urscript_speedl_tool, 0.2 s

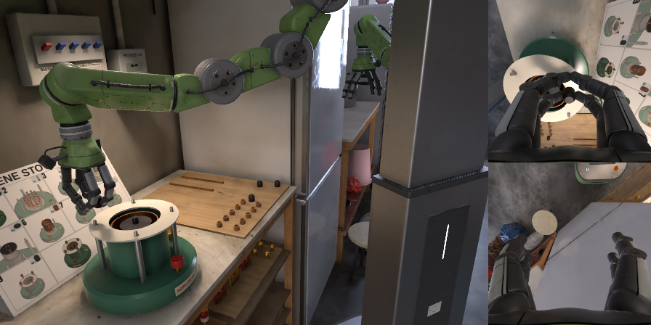R 470 223 1444, 0 100 0, -91 0 -41, 126, tips 18 -74 147, 18 74 147, -18 74 147, -18 -74 147. L -348 324 702, 1 100 1, -90 1 44, 0, tips 19 7 143, 18 -5 142, -18 -16 146, -18 15 146. Base. Camera 542, -1 33 95, 100 4 0

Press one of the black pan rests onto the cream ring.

speedl(in_tool([0.000, 0.000, 0.000, 0.00, 0.00, 0.00]), a=5) # right
rq_move(0) # right
set_thumb([0.000, 0.000, 0.000]) # right
set_index([0.000, 0.000, 0.000]) # right
set_middle([0.000, 0.000, 0.000]) # right
set_ring([0.000, 0.000, 0.000]) # right
speedl(in_tool([0.070, 0.013, 0.001, 0.00, 0.00, 0.00]), a=5) # left
rq_move(255) # left
set_thumb([0.000, 0.005, 0.000]) # left
set_index([0.000, 0.000, 0.000]) # left
set_middle([0.000, -0.005, 0.002]) # left
set_ring([0.000, 0.000, 0.000]) # left
set_base([0.000, 0.000, 0.00])
